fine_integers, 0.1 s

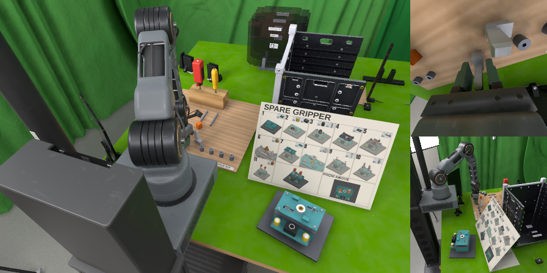R 370 129 46, 0 0 -100, -30 -95 0, 30. Base. Camera -291 -300 851, 63 31 -71, 37 -93 -7
37039,12881,4608,-31023,4711,-46,2987,0,0,0

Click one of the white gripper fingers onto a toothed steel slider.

36953,12880,4668,-31023,4709,-46,0,-3,-2,-1
